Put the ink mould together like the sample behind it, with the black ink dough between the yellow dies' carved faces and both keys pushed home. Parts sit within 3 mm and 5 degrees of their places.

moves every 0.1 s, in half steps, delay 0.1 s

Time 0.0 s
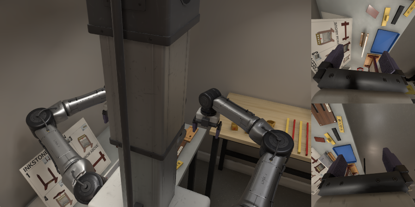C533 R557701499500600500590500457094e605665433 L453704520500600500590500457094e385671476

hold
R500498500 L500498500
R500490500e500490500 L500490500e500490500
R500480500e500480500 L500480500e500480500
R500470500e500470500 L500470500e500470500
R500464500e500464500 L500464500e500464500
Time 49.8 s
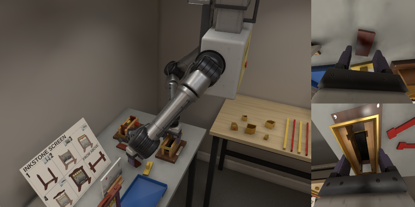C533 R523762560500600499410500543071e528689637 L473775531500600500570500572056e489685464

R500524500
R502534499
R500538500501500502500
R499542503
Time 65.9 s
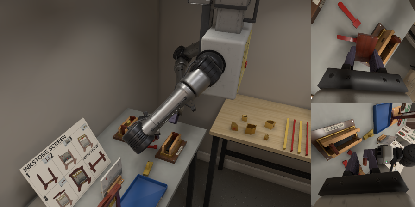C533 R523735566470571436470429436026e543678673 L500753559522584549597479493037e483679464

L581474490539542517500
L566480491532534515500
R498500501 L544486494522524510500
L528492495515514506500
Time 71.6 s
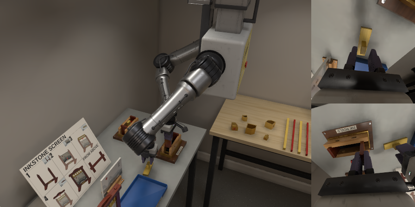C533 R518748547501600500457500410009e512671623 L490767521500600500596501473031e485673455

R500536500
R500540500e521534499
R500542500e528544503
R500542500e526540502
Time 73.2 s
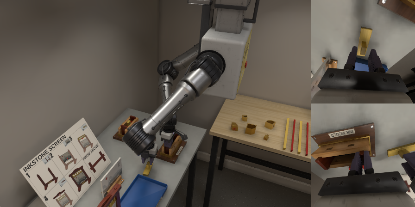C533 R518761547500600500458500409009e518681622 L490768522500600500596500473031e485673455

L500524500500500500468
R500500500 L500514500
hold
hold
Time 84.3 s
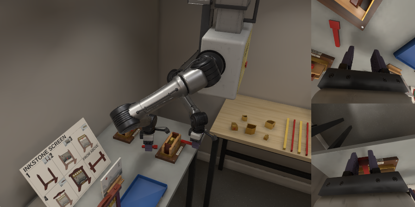C533 R558766552500600500457500410027e533697626 L491761543500600500496500400046e469667480

R485502507
hold
R500500500
L502500499
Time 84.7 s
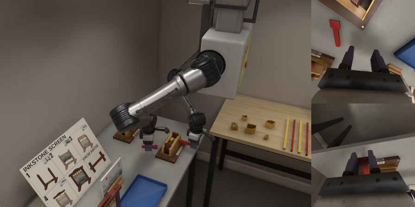C533 R556767553500600500457500410027e533697628 L491761543500600500496500400046e469667480

hold
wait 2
R496500501499498498500
R491500505
R487500506
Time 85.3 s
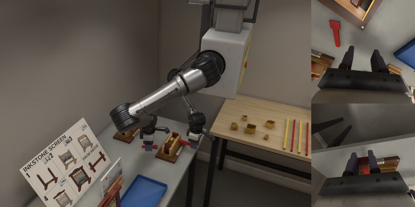C533 R555767553500600500458500409027e533697628 L491761543500600500496500400046e469667480

R487500506
R487500506
R489500506
hold
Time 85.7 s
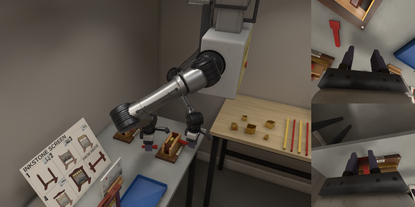C533 R553767554500600500458500409027e532696629 L491761543500600500496500400046e469667480

R496500501
hold
hold
R490500503
R480502509
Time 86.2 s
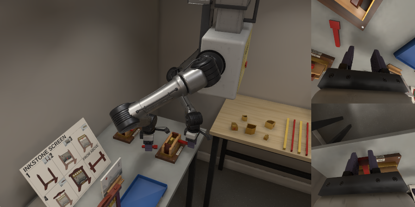C533 R552767555500600500458500409027e532695630 L491761543500600500496500400046e469667480

R471502514
R467500515
R465500516
R465500516
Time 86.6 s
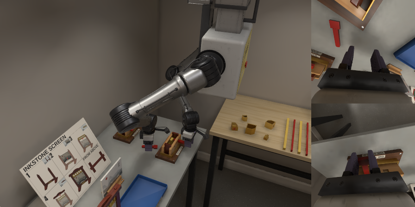C533 R547767557500600500458500409027e530693632 L491761543500600500496500400046e469667480

R465500516
R467500515
R477500512
R487500506
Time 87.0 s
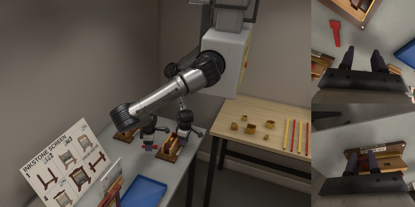C533 R540767560500600500458500409027e528690635 L491761543500600500496500400046e469667480

R494500502
hold
hold
hold
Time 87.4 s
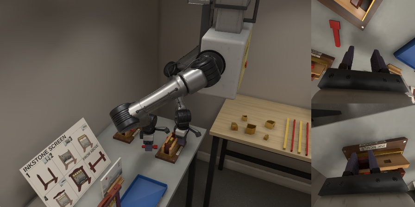C533 R538767561500600500458500409027e528689636 L491761543500600500496500400046e469667480

hold
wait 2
R500500500498502501510
hold
R500500500500500500500
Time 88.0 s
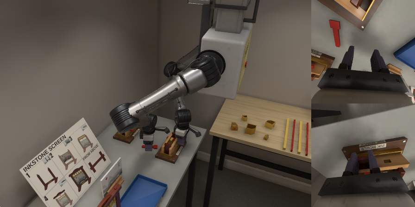C533 R538767561500600499457499410027e528689636 L491761543500600500496500400046e469667480

hold
hold
hold
R500494500500500500503
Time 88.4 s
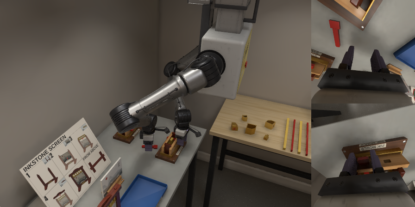C533 R538767561500600499457500410037e528689636 L491761543500600500496500400046e469667480

R500480500
R496460508500510500500
R490442520502528499500
R485438539502550499500
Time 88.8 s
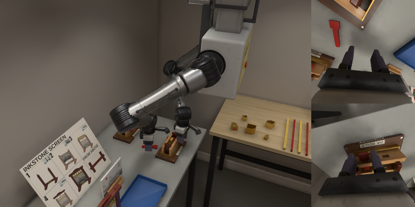C533 R537761562500600499453500412040e527688638 L491761543500600500496500400046e469667480

R484446554500572500500
R481460563500586500500 L505504509
R479468566500592500500 L509510522
R479476566500592500500 L519522546
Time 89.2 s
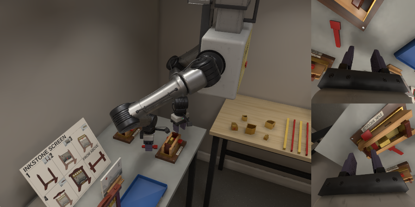C533 R534751573500600500415500447040e532686651 L491761544500600500496500400046e469667481

R480480568500592500500 L531536574
R482486567500592500500e557502557 L536546589
R482490567502590499500 L534550584
R481494559500582500500 L524544561
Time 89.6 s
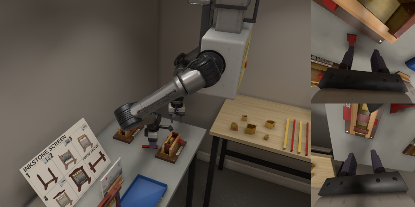C533 R530747587500600500401500511040e544688665 L497769559500600500496500400046e471676494

R484500547500570500500 L516534535
R488506535500552500500 L508522516
R490510522500532500500
R496508512501516502500
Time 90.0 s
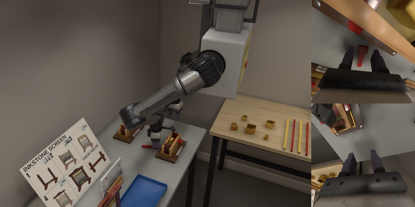C533 R527747596500600500415500553040e554688672 L500775566500600500496500400046e475682504

hold
hold
R500500500500500500500
hold
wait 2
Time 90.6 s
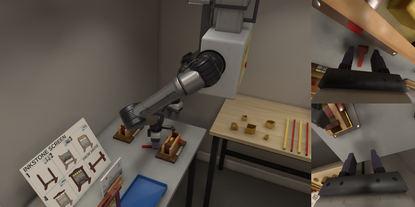C533 R526748597499600500418500557040e556689672 L500775566500600500496500400046e475682504

L498512501
L498524501
L500528500
L502524499501500502460
L499514498501500502460
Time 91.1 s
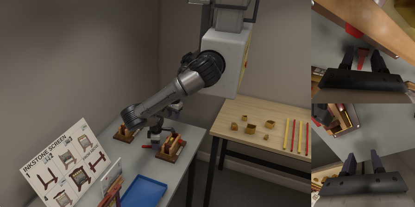C533 R527748597499600500418500557040e556689672 L500779566500600500496500400046e476684505

L499506498500500500460
hold
hold
L500500500500500500461
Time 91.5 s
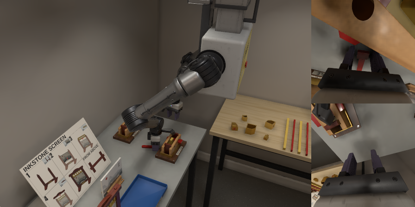C533 R526748597499600500418500557040e556689672 L500781566500600500496500400039e477685505

hold
hold
L500496500
L500484500
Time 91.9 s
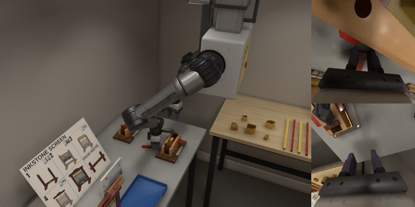C533 R526748597499600500418500557040e556689672 L500781566500600500496500400027e477685505

L502468499
L511440494500502500500
L525414487500506500500e470458480
L547404476500510500500
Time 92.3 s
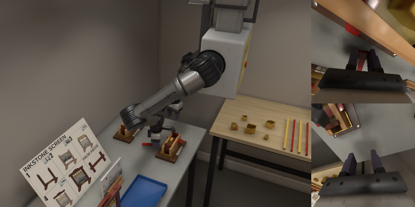C533 R526748597499600500418500557040e556689672 L501774566500600500495500400027e475682503

L567410466499514498500
L586428455499518498500
L598446447500522500500
L607466442498522501500
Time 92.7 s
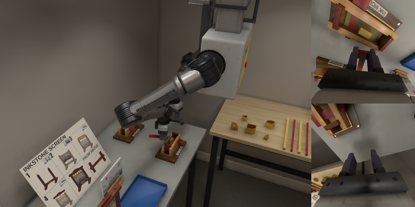C533 R526748597499600500418500557040e556689673 L513756559500600501486501401027e470676498

L613482440497524499500
L612504442499524498500
L606524444500524500500e553568487
L586546455500522500500e567574466
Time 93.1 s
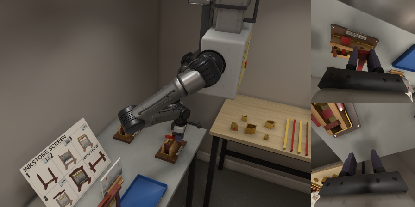C533 R526748597499600500418500557040e556689672 L536752547500600500469500405027e475682497

L564562464500518500500e565564462
L530564482500510500500e544538475
L505554496500504500500e527522481
L487530506e515510482
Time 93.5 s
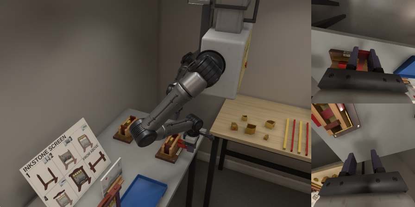C533 R527748597500600500418500557040e556689673 L549763539500600500458500409027e487695491

L485510505e507504483
L489500504e501500489
hold
hold
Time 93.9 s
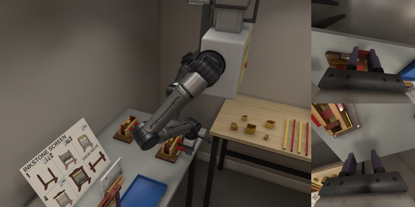C533 R526748597499600500418500557040e556689672 L547767540500600500457500409027e489696488

hold
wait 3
L496500501
L491500505
L485500507
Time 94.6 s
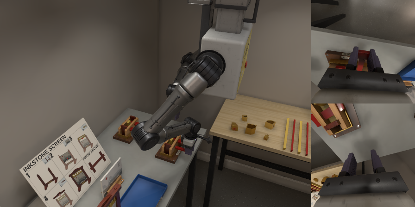C533 R527748597499600500418500557040e556689673 L546767541500600500458500409027e489696488

L485500507
L487500504
L490500503
L494500502
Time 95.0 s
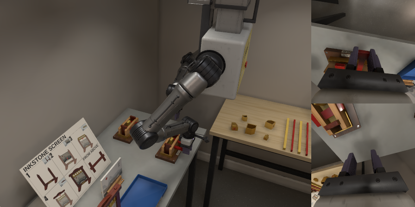C533 R527748597499600500418500557040e556689673 L544767542500600500458500409027e488695489

hold
hold
L489500506
L477500512
L467500515
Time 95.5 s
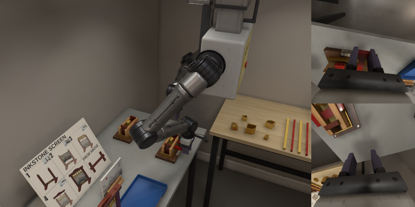C533 R527748597499600500418500557040e556689673 L543767542500600500458500409027e487695489

L465500516
L463500516
L465500516
L473500513
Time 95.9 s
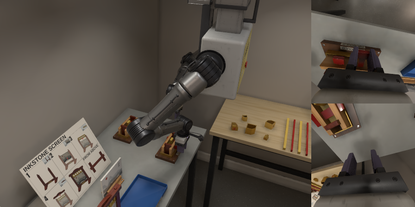C533 R527748597499600500418500557040e556689673 L536767546500600500458500409027e484692490

L484500509
L493500504
hold
hold
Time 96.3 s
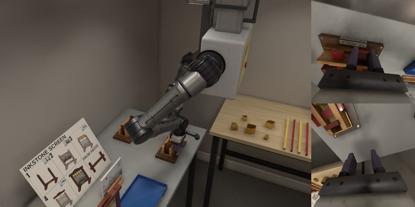C533 R526748597499600500418500557040e556689673 L532767548500600500458500409027e482690491

L500500500500500500510
hold
hold
hold
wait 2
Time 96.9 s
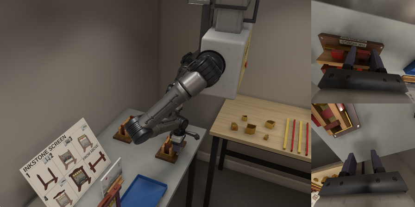C533 R526748597499600500418500557040e556689673 L531767548500600500458500409037e482690491

L502500499
L505500496
L511500494
L513500494
L511500496
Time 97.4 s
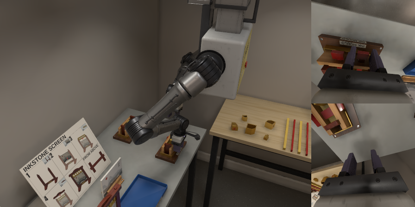C533 R526748597499600500418500557040e556689673 L533767547500600500458500409037e482690490

L506500498
hold
hold
L500500500500500500463
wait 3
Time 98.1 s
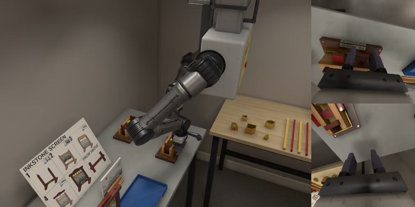C533 R527748597499600500418500557040e556689673 L534767547500600500458500409037e483691490

hold
hold
hold
hold
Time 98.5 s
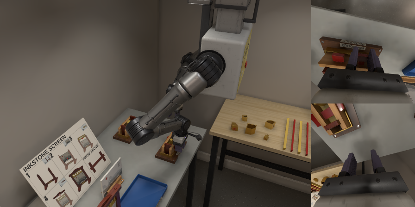C533 R526748597499600500418500557040e556689673 L534767547500600500458500409027e483691490

L496498501
L490498503
L487500504
L489500506
L493500504
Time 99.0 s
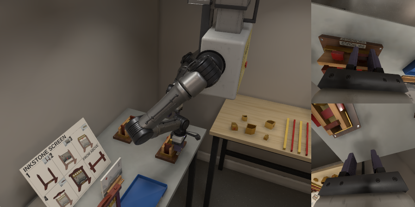C533 R526748597499600500418500557040e556689673 L532767547500600500458500409027e482690490

hold
hold
hold
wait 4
R500492500500500500540 L500500500501500502510
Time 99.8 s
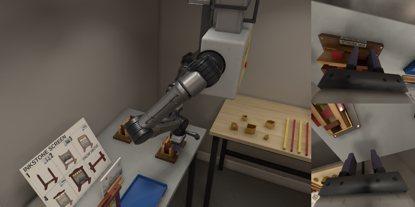C533 R527748597499600500418500557040e556689673 L532767548500600500458500409027e482690490

R500484500500500500540 L500498500501500502540
R500482500500500500540 L500484500500500500540
R500484500500500500540 L500464500499500498540
R497490499500500500540 L502432499499500498540
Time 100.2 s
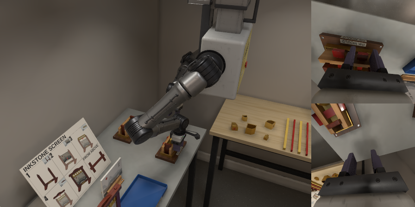C533 R527745597500600500418500557040e556688673 L532765548499600500458500409044e482690490

R498496501500500500540 L508406498500500500540
R500500500500500500540 L511400494500500500537
R500502500500500500540 L513412494
R500500500500500500540 L513438494
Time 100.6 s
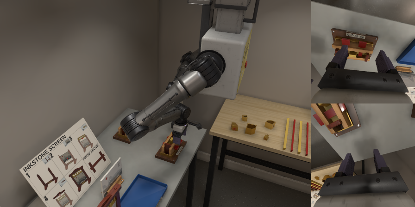C533 R527744597500600500418500557057e555688673 L533746547500600500458500409080e478685489

R500500500500500500533 L510462497
L506484498
hold
hold
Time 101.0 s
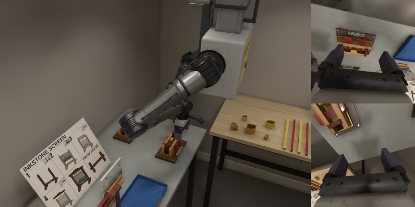C533 R527744597500600500418500557093e555688673 L535739546500600500458500409094e476683490

hold
hold
hold
hold
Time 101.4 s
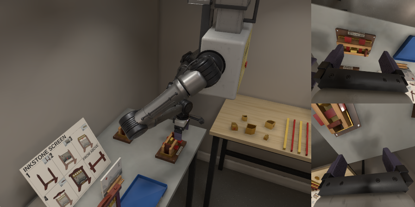C533 R527744597500600500418500557094e555688673 L535739546500600500458500409094e476683490

hold
hold
hold
hold
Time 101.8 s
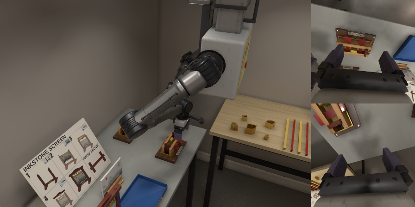C533 R527744597500600500418500557094e555688673 L535739546500600500458500409094e476683490

done
